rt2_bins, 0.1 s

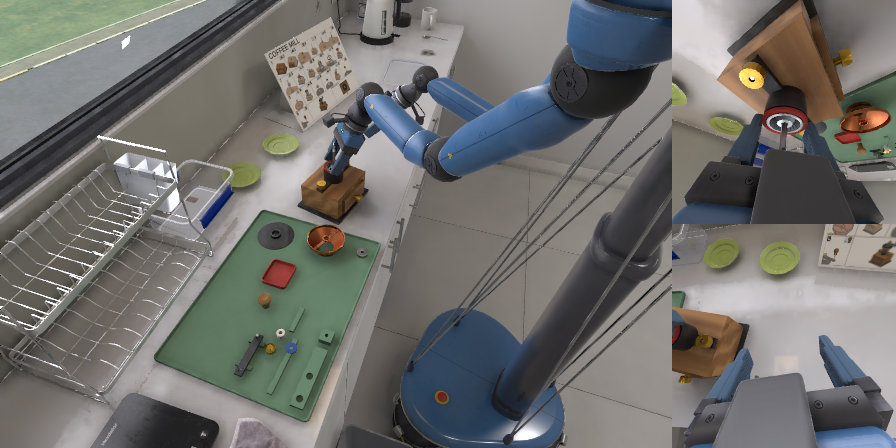R 621 -206 1002, 61 24 -75, 36 -93 0, 94. L 620 23 989, 30 34 -89, -74 67 1, 58. Base. Camera 91 845 1737, 37 -59 -71, -84 -54 1

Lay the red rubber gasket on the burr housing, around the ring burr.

0 128 128 128 128 128 128 0 128 128 127 128 128 128 124 128 128 128
